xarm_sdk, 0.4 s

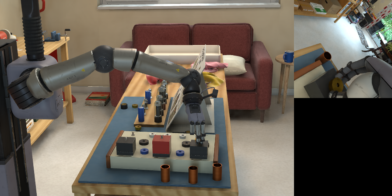R 639 -172 112, 0 -1 -100, 18 -98 1, 19, tips 12 22 104, 20 54 105, 5 53 105, -8 35 47. Base. Camera 664 -1568 718, -13 94 -31, 99 13 -3
arm.set_servo_cartesian([639.3, -171.8, 112.1, 179.3, 0.0, 10.5])
arm.set_gripper_position(204)
arm.move_thumb(11.6, 21.6, 104.3)
arm.move_index(19.8, 54.0, 105.2)
arm.move_middle(5.1, 53.1, 105.4)
arm.move_ring(-8.3, 35.3, 47.5)
base.move(0.0, 0.0, 0.0)

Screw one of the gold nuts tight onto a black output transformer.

arm.set_servo_cartesian([640.9, -170.7, 111.9, 179.4, 0.1, 19.0])
arm.set_gripper_position(229)
arm.move_thumb(11.4, 19.9, 104.2)
arm.move_index(19.6, 55.7, 105.2)
arm.move_middle(5.1, 55.2, 105.1)
arm.move_ring(-8.3, 34.9, 47.9)
base.move(0.1, -0.1, 0.0)
